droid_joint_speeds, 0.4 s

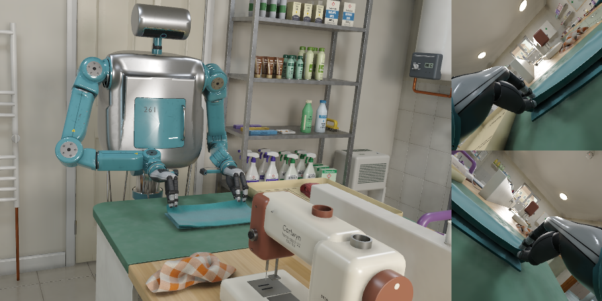R joints 25 22 -77 108 -47 -77 85, 429 -43 902, 59 1 -81, 81 1 59, 1, tips 15 34 125, 20 50 125, 5 50 125. L joints -17 16 -17 120 -38 -31 48, 427 203 901, 59 1 -81, -81 -1 -59, 0, tips 16 -35 125, 23 -50 125, 3 -50 126. Torso joints 386. Base. Camera 1829 -559 1417, -88 43 -21, 43 90 7

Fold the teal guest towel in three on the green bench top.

[-0.07, 0.01, -0.08, -0.11, -0.27, 0.04, 0.18, 1.00, 0.000, 0.000, 0.000, 0.000, 0.000, 0.000, 0.000, 0.000, 0.000, -0.17, -0.19, 0.15, -0.09, -0.41, 0.39, 0.23, 1.00, 0.000, 0.000, 0.000, 0.000, 0.000, 0.000, 0.000, 0.000, 0.000, -0.001, 0.000, 0.000, 0.000]
